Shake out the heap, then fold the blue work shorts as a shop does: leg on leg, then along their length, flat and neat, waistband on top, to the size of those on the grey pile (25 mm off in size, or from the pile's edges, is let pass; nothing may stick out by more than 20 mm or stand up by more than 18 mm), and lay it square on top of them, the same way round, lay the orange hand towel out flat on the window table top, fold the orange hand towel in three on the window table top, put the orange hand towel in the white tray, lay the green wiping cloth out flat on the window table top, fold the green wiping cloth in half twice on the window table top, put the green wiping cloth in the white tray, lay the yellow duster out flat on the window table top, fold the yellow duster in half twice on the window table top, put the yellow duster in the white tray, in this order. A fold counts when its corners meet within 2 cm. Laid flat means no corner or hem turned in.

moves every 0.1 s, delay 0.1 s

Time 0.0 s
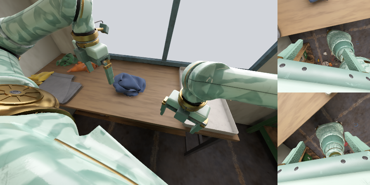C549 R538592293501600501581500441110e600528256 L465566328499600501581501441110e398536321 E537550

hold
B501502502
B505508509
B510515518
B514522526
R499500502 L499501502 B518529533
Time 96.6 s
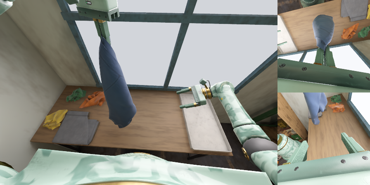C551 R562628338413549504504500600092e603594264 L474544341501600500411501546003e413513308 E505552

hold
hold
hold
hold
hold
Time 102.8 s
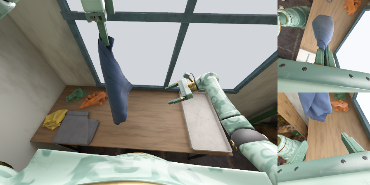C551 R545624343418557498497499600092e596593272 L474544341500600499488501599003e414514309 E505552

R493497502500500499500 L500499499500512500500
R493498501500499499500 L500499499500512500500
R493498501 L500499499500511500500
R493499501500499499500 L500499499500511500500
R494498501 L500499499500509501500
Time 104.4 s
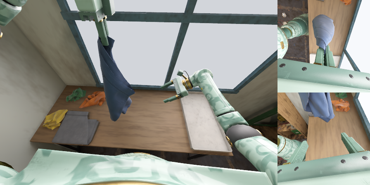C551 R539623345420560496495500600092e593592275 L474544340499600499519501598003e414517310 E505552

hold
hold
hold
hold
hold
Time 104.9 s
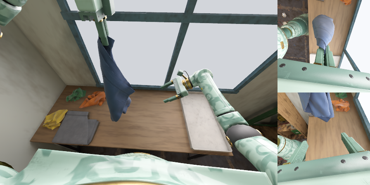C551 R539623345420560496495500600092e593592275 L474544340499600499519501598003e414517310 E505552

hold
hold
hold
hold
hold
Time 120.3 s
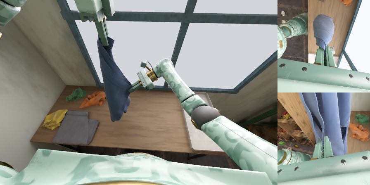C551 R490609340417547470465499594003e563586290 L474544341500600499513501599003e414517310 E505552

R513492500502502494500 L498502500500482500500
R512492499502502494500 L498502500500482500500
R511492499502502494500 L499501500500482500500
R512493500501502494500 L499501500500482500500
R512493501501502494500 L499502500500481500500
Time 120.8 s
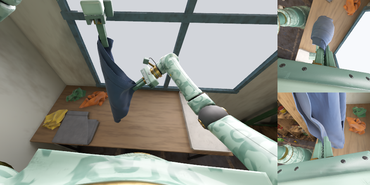C551 R496605341422557475469500595003e570585290 L473546341500600499481501598003e413515309 E505552

R512493501502502494500 L499502500500481500500
R512493500502502494500 L498502500500482500500
R511493500502502494500 L498502499500482500500
R511493499501502494500 L499502499500482500500
R512493498501502494500 L499501500500482500500
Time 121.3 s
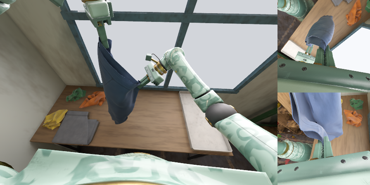C551 R502601341428567480473500596003e576583291 L472547342501600499449501586003e411513307 E505552

R513492499502503494500 L499501500500482500500
R513491500502503494500 L499501500500482500500
R513490499501502494500 L499502500500482500500
R513489499501502494500 L499502500500482500500
R513489500501502494500 L500502500500482500500
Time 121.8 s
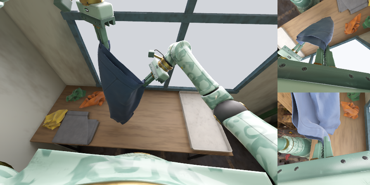C551 R509597341435575486478500597003e582579292 L471549342501600499423501564003e410510306 E505552

R514489499501502494500 L500501499500482500500
R514488498501502494500 L501501499500482500500
R514487497500502494500e509489503 L501501500500481500500
R514487498500503494500 L500502500500481500500
R514488499501503494500 L499502500500482500500
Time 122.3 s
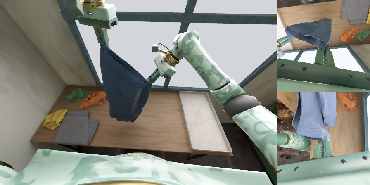C551 R516591341444582489482500598003e588573294 L471550342501600500406501535003e410508305 E505552

R514488499501502493500 L499502500500482500500
R513487499501502494500 L500502500500482500500
R514487499500503494500 L501502500500482500500
R515487499500503494500 L501502500500482500500
R514487498501502494500 L500502500500482500500
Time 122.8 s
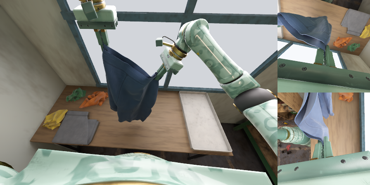C551 R524585341453588494487500599003e593566296 L471552343501600500400501501003e410506304 E505552

R513488498501502494500 L499502499500482500500
R513488498500502494500 L499501499500482500500
R513488498500503494500 L499501500500482500500
R514487498501503494500 L500501500500482500500
R514487498501502494500 L500501500500482500500
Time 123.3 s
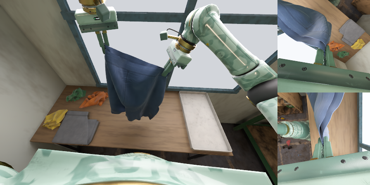C551 R531578340463593497491500600003e598557297 L471553343501600501405501468003e411504303 E505552

R513488499500502494500 L500501500500482500500
R511489500500502494500 L500502500500482500500
R510489499500502494500 L500502499500481499500
R509489498500502494500 L500502499500482500500
R509489498500502495500 L500502499500482500500
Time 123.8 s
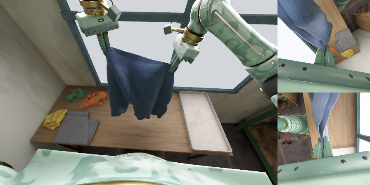C551 R538572340473596499495500600003e601548297 L471555343501600501422502438003e411501302 E505552

R510490498500502495500 L500502499500482500500e502492497
R510489499500502495500 L500502499500482500500
R509488499500502494500 L500502499500482500500
R509488499500502494500 L500502499500482500500
R509488499500502494500e499487501 L500502500500482499500
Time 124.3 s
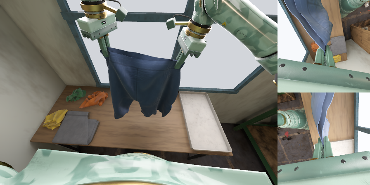C551 R543567339483599500499500600003e603540297 L471557343501600501447501415003e412498301 E505552

R509488499500502495500 L500502500500482499500
R509489499500501495500 L500502499500481500500
R510489499500501494500 L500501498500481500500
R510490499500502494500 L500501499500483500500
R508491499500502496500e502482497 L501501499500486500500
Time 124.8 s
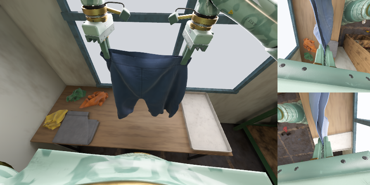C551 R548562339494600500502500600003e603533297 L471559343501600502479502402003e413496300 E505552

R505493499500501497500 L501501499500490500500
R503496498 L500500499500495500500
R501498499
hold
hold
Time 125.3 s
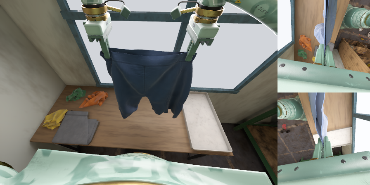C551 R550558339498600500504500600003e604526296 L471558343500600502495502400003e414494299 E505552

hold
hold
hold
hold
hold
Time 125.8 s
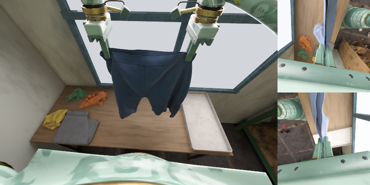C551 R550558339498600500504500600003e604526296 L471558343500600502494502400003e414494299 E505552

hold
hold
hold
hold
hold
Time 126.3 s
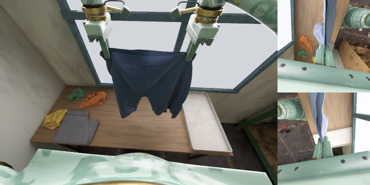C551 R550558339498600500504500600003e604526296 L471558343500600502494502400003e414494299 E505552

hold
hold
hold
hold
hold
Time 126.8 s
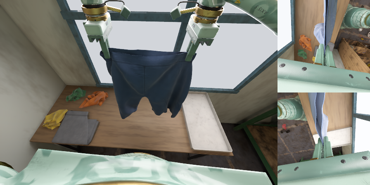C551 R550558339498600500504500600003e604526296 L471558343500600502494502400003e414494299 E505552

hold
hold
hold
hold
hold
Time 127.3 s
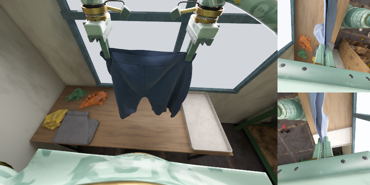C551 R550558339498600500504500600003e604526296 L471558343500600502494502400003e414494299 E505552

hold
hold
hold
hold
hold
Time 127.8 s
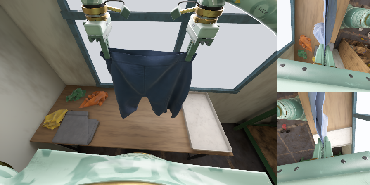C551 R550558339498600500504500600003e604526296 L471558343500600502494502400003e414494299 E505552

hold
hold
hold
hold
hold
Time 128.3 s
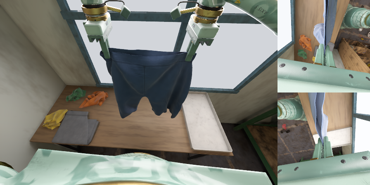C551 R550558339498600500504500600003e604526296 L471558343500600502494502400003e414494299 E505552

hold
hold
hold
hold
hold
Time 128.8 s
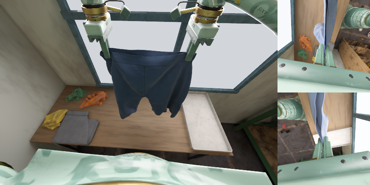C551 R550558339498600500504500600003e604526296 L471558343500600502494502400003e414494299 E505552

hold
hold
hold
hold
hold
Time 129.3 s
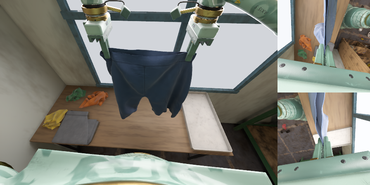C551 R550558339498600500504500600003e604526296 L471558343500600502494502400003e414494299 E505552

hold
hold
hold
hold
R499537500 L501539499
R499562501 L502566498
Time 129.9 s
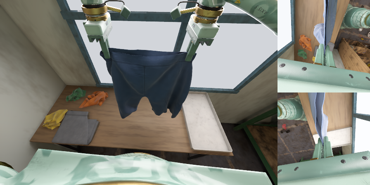C551 R550558339498600500504500600003e604526296 L471558343500600502494502400003e414494299 E505552

R500515501 L500519501
R500454499 L498458503
R499482494 L498485499
R498537492e503531499 L499539495e500517511
R501513500 L501514500
